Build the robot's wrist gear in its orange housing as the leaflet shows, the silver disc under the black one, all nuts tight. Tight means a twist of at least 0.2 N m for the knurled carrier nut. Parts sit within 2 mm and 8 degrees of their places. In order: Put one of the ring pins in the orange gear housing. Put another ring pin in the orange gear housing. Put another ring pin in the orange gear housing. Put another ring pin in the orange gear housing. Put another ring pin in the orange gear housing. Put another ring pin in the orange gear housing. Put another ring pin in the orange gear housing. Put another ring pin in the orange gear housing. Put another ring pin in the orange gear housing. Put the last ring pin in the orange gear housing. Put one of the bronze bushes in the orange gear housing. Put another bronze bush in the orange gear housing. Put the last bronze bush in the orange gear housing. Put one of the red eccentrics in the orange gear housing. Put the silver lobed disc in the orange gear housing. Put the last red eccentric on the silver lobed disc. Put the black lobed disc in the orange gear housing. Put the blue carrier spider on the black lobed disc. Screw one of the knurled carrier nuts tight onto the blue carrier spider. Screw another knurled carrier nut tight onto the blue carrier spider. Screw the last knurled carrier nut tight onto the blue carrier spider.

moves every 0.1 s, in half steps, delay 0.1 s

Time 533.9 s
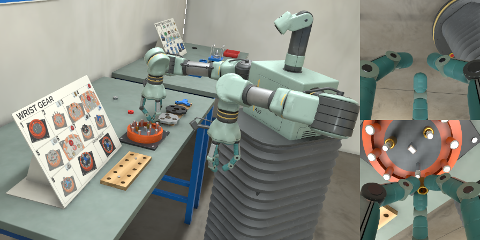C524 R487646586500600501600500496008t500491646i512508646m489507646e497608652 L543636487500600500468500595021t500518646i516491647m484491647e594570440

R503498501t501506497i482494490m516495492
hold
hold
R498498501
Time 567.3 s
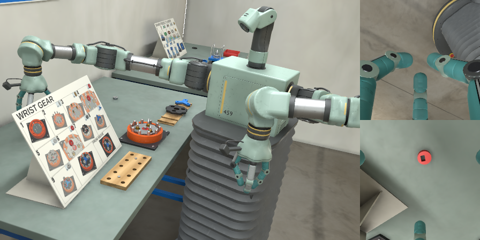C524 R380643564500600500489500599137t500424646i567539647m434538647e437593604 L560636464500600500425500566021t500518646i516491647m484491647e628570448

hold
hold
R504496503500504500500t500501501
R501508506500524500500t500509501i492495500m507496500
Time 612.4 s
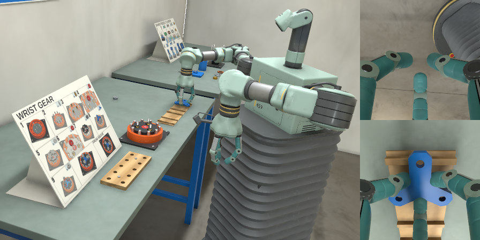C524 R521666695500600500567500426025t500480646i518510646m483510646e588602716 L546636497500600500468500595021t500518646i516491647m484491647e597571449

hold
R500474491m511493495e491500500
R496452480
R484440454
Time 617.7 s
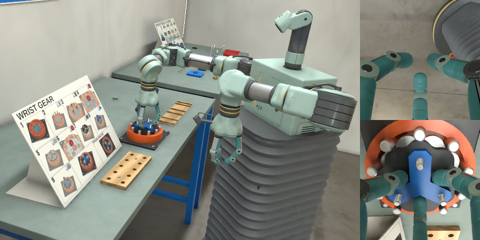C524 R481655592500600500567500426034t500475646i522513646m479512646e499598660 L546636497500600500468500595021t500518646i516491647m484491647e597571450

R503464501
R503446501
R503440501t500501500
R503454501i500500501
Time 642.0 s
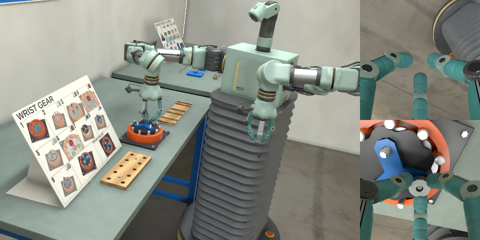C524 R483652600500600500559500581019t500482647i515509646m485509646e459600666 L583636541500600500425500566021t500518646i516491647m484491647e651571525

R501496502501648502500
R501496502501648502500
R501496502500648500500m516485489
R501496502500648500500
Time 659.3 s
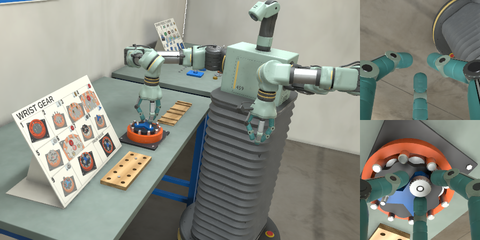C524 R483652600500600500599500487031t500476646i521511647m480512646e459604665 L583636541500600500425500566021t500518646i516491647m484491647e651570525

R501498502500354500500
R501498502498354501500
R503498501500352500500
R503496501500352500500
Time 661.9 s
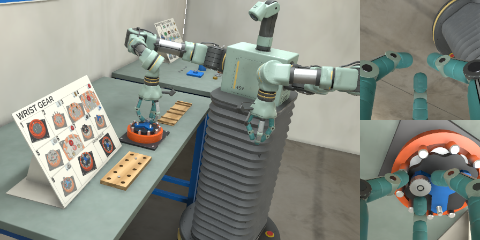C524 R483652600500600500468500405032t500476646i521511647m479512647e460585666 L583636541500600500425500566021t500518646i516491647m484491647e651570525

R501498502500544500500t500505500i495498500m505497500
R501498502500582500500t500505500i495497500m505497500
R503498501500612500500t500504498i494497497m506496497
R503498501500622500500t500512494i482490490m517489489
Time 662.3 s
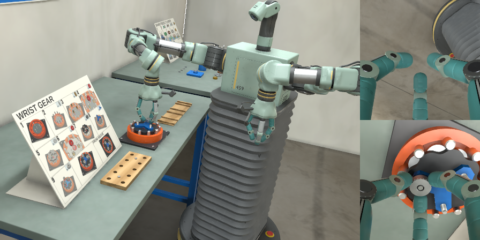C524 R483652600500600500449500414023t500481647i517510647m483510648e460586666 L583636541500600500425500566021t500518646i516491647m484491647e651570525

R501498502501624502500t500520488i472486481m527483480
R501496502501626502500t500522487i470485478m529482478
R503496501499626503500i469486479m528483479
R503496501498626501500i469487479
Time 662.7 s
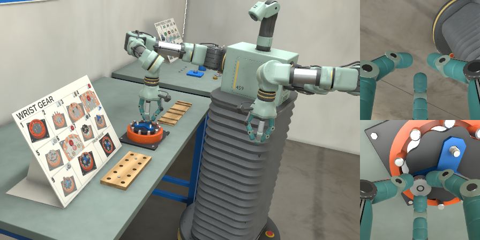C524 R483653600500600501404500471019t500483645i517507646m486509646e459589666 L582636541500600500425500566021t500518646i516491647m484491647e651570525

R501494502498624501500i469488479
R501494502500624500500
R501494502500624500500
R501494502500622500500
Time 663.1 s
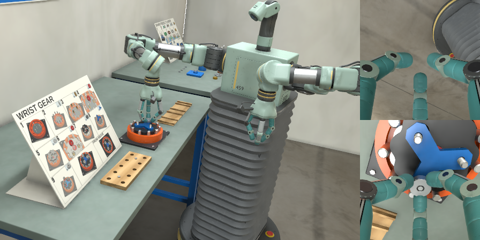C524 R483653600500600500410500543019t500483645i516507646m485509646e459593666 L583636541500600500425500566021t500518646i516491647m484491647e651570525

R501494502500602500500
R501494502500580500500
R501494502500562500500
R501494502500556500500
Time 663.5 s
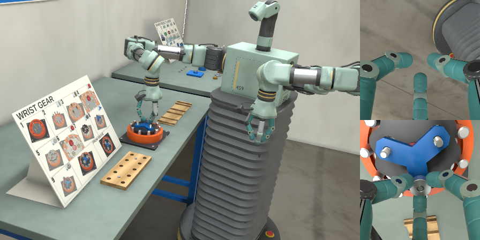C524 R483653600500600500453500588019t500483645i516507646m485508646e459595666 L583636540500600500425500566021t500518646i516491647m484491647e651570525

R501494502500554500500
R502494504500554500500t500521488i469489479
R502494504501554502500
R502494504501554502500
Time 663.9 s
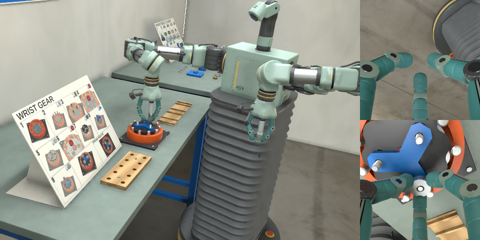C524 R483653600501600500485500599019t500483645i516507646m485508646e459597666 L583636541500600500425500566021t500518646i516491647m484491647e651570525

R502494504501554502500e501498497
R502494504500554500500
R502494504500554500500
R502494504500556500500
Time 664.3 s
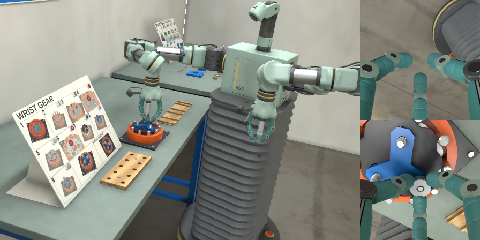C524 R483653600500600500517500599019t500483645i516508646m485509646e459597666 L583636540500600500425500566021t500518646i516491647m484491647e651571525

R502494504500556500500
R502494504500556500500i468490479
R502494504500554500500
R502494504500554500500
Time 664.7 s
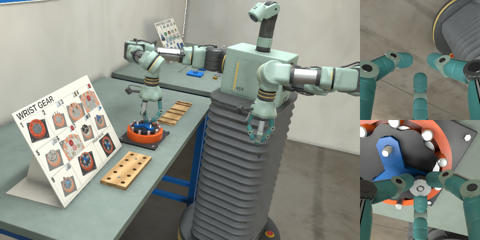C524 R483653600500600500548500588019t500483645i516507646m486509646e459599666 L583636540500600500425500566021t500518646i516491647m484491647e651571526

R502494504500554500500
R502494504500554500500
R502494504500544500500i466492478m527480479
R502494504500532500500
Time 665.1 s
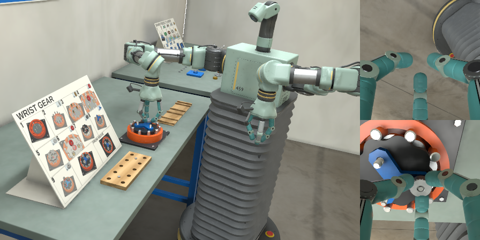C524 R483653599500600500573500568019t500484645i517506646m487511646e459600666 L583636540500600500425500566021t500518646i516491647m484491647e651571526

R503494505500522500500i465494479m525478479
R503494505501520502500
R503494505501520502500t501520489i465495479m525477479
R503494505502520499500
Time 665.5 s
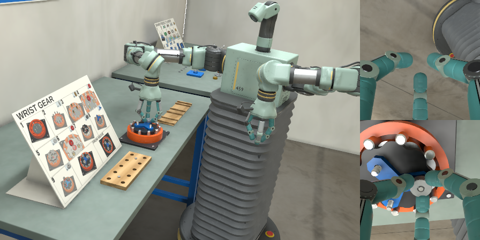C524 R483653600500600499583500555019t500484645i517506646m487512646e459601666 L582636540500600500425500566021t500518646i516491647m484491647e651571526

R503494505502518499500t501520489i464496478m525476478
R502496504500498500500
Rt501520489i464497478m524476479
R504496503
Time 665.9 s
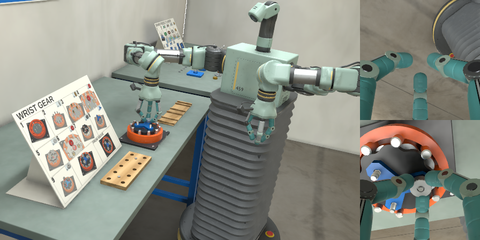C524 R483653600500600500588500548019t500484645i517506646m487512646e459602665 L582636540500600500425500566021t500518646i516491647m484491647e651571526

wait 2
Rt501516492i469496483m522482484
Rt500506497i488497495m508492495
Rt500499500i501500500m499500500
Rt500498500i501501500m499501500
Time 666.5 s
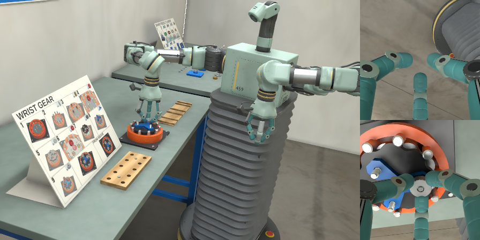C524 R483653600500600500586500552019t500483645i517506646m486511646e459601665 L582636541500600500425500566021t500518646i516491647m484491647e651571525

Rt500498500i502503500m498501500
R501498502t500497500i503503500m497501500
Rt500493500i505506500m492503500
Rt500493500i504505500m493502500
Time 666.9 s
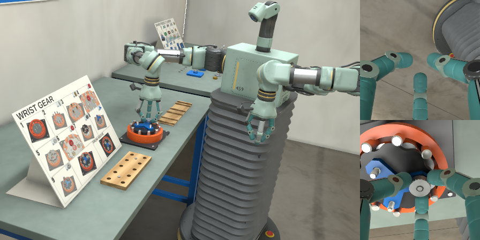C524 R483652600500600500586500551026t500479646i520508646m483512647e459601665 L583636541500600500425500566021t500518646i516491647m484491647e651571526

Rt500496501
Ri501502500m498500500
R503494501
R499476503
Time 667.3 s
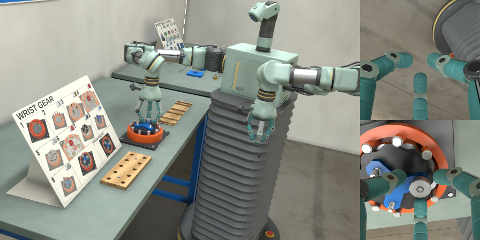C524 R483653600500600500586500551038t500473647i524513646m477514647e459601666 L583636541500600500425500566021t500518646i516491647m484491647e651571525

R493452508500498500500
R475442521500484500500
R454444537500464500500
R431464557500438500500
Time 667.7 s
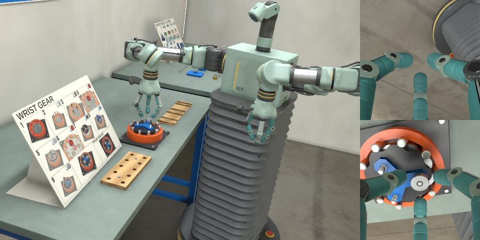C524 R480646602500600500583500555038t500473647i524513646m476514647e459598667 L583636540500600500425500566021t500518646i516491647m484491647e651571525

R409480571500420500500
R396496580500408500500
R391502583500402500500
R392506585501400502500
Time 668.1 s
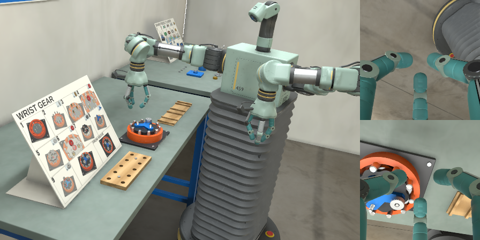C524 R465643613500600500550500587038t500473647i524513646m476514647e460594681 L583636541500600500425500566021t500518646i516491647m484491647e651571525

R392506582501400502500
R392504582501400502500
R392504582501400502500
R392504585499400503500
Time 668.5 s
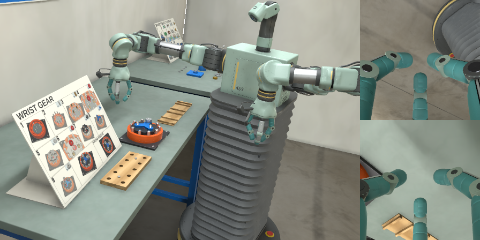C524 R445644628501600500493500600038t500473647i524513646m476514647e462594694 L582636541500600500425500566021t500518646i516491647m484491647e651571525

R393506584498400501500
R393506584500400500500
R394508581501400502500
R400514576501404502500
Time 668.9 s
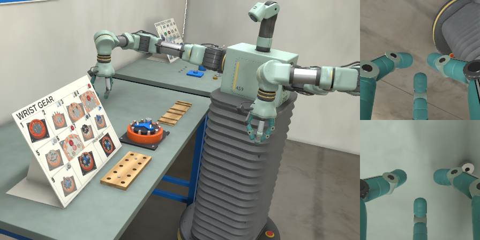C524 R426646642501600499438501579038t500473647i524513646m476514647e464595701 L582636541500600500425500566021t500518646i516491647m484491647e651571525

R411526570499414503500
R435542552501440502500
R459552534501466502500
R484542516
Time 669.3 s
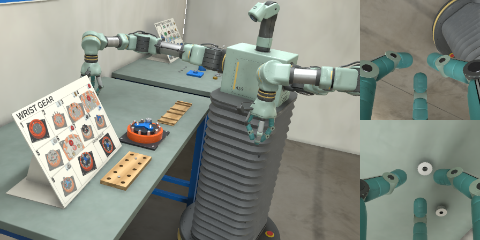C524 R411651653501600500410501543038t500473647i524513646m476514647e464596700 L582636541500600500425500566021t500518646i516491647m484491647e651571525

hold
hold
hold
R503496501
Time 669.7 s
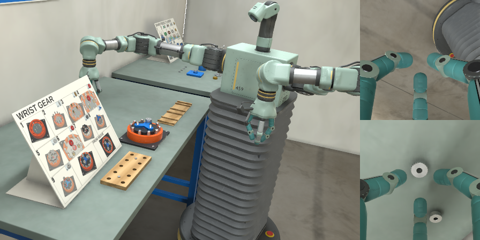C524 R410656654501600500408501540038t500473647i524513646m476514647e464597700 L582636541500600500425500566021t500518646i516491647m484491647e651571525

hold
R503506501
R504526500
R504540500
R505544502
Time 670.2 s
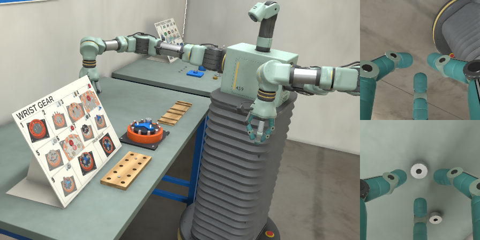C524 R409658654501600500408500540038t500473647i524513646m476514647e464597700 L582636541500600500425500566021t500518646i516491647m484491647e651571525

R503538501498500501500
R503532501
R503524501
hold
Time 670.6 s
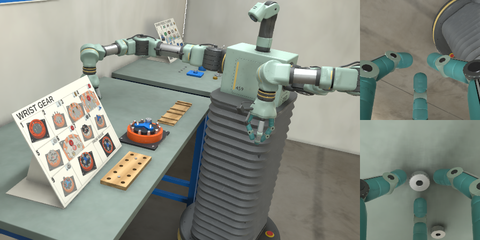C524 R410665654500600500408500540038t500473647i524513646m476514647e464599700 L582636541500600500425500566021t500518646i516491647m484491647e651571525

hold
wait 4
R504494500
hold
hold
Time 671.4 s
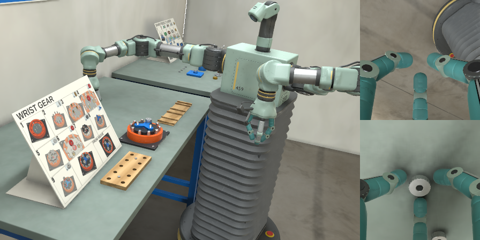C524 R410667654500600500408500540038t500473647i524513646m476514647e464600700 L582636541500600500425500566021t500518646i516491647m484491647e651571525

R503496501
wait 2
Rt500505500i496498500m504497500
hold
Rt500505500i496498500m504497500
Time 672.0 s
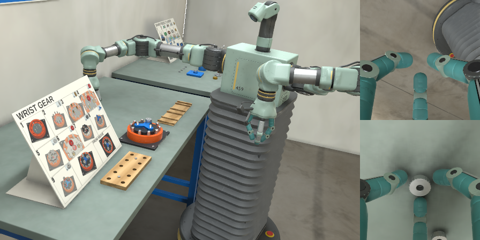C524 R410667654500600499408500540034t500476647i522512646m478513647e464600700 L582636541500600500425500566021t500518646i516491647m484491647e651571525

Rt500505500i496498500m505497500
Rt500505500i496498500
Rt500505500i496498500m505497500
Rt500501500i496498500m502499500
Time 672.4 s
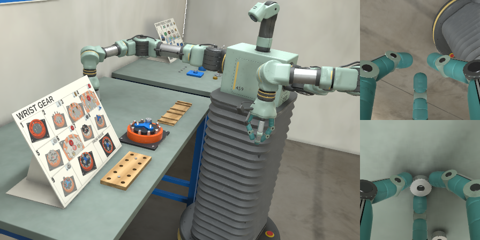C524 R410667654500600499408500540023t500482647i518510647m483510647e464600700 L582636541500600500425500566021t500518646i516491647m484491647e651571525

Rt500504498i496498498m504498498
Rt500509496i490494495m511494494
Rt500514493i484491491m517490490
Rt500514493i483490490m518490489
Rm517490490
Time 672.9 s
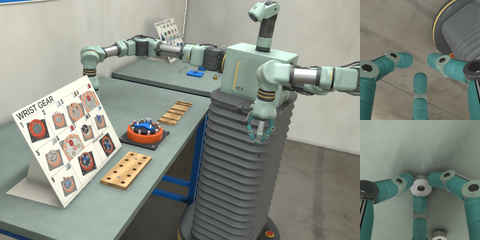C524 R410667654500600500408500540020t500484646i517509646m484509646e464600700 L582636541500600500425500566021t500518646i516491647m484491647e651571525

hold
hold
R509476495
R517458486501496502500
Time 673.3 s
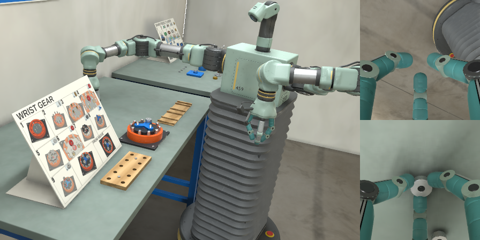C524 R410667654500600500408500540019t500484646i517509646m485509646e464600700 L582636541500600500425500566021t500518646i516491647m484491647e651571525

R538444465501486502500
R559446445501472502500
R576454426500462500500
R586464416500456500500i482492490e495486478
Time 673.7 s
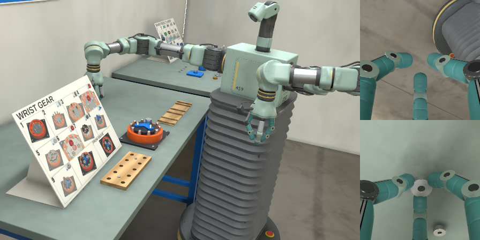C524 R416659648499600500405499531019t500484646i517509646m485509646e464598701 L582636541500600500425500566021t500518646i516491647m484491647e651571525

R591472413500454500500e491486471
R593474412500454500500e489484463
R593476412499454498500
R592474410499452498500
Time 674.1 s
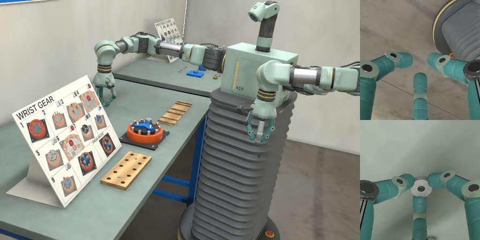C524 R431654633499600500400499504019t500484646i516509646m484509646e463596697 L582636541500600500425500566021t500518646i516491647m484491647e651571525

R592474410499452498500
R592474410500454500500
R592474410500454500500
R593476412500454500500
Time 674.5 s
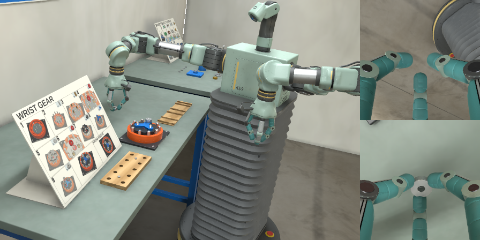C524 R447651617499600500403499476019t500484646i516509646m484509646e461593688 L582636541500600500425500566021t500518646i516491647m484491647e651571525

R593476412499454498500
R591476413499454498500
R587480418500456500500
R577488425500462500500
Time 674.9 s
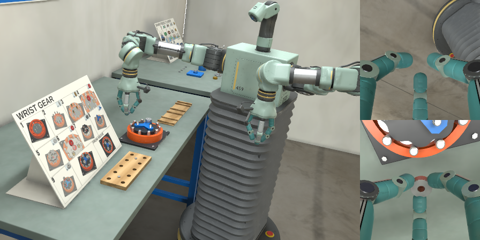C524 R462647602500600500414500450019t500484646i516509646m484509646e459590674 L582636541500600500425500566021t500518646i516491647m484491647e651571525

R562500443500472500500
R544510460499482498500
R525510479
hold
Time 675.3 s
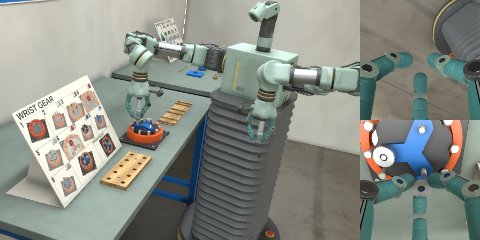C524 R473647592500600500423500436019t500484646i516509646m484509646e460589662 L583636540500600500425500566021t500518646i516491647m484491647e651571525

Ri483491490m518492491
hold
hold
hold
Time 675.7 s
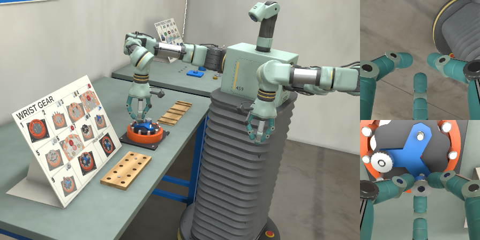C524 R473648591500600499423500436019t500484646i516509646m484510646e460589661 L583636541500600500425500566021t500518646i516491647m484491647e651571525

R501498502
R500500500
R500504500
R500508500
R501510502501500502500
R501510502
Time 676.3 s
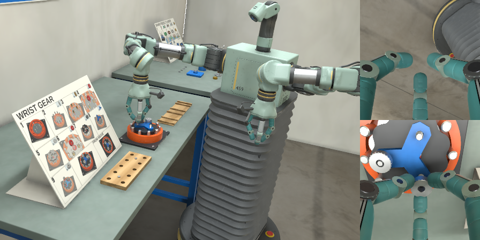C524 R473649591500600500423500436019t500484646i516509646m484510646e460590661 L583636541500600500425500566021t500518646i516491647m484491647e651571525

R501510502
R500512500
R501510502t500512494i482492490m517490490
hold
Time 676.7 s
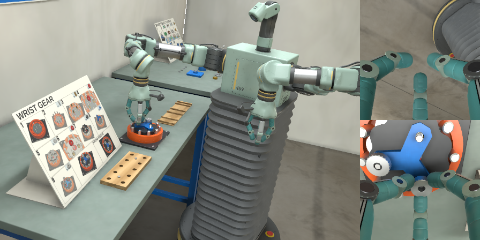C524 R473651591500600500423500436019t500484646i517509646m485510646e460591660 L583636541500600500425500566021t500518646i516491647m484491647e651571525

R501496502
hold
hold
hold
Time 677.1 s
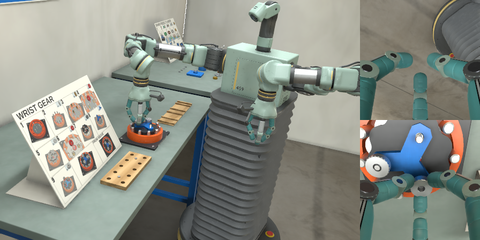C524 R473651591500600500423500436019t500484646i517509646m485509646e460591660 L583636541500600500425500566021t500518646i516491647m484491647e651571525

hold
hold
R499498503500548500500t500513494i480493490
R499498503500596500500
R499498503500632500500
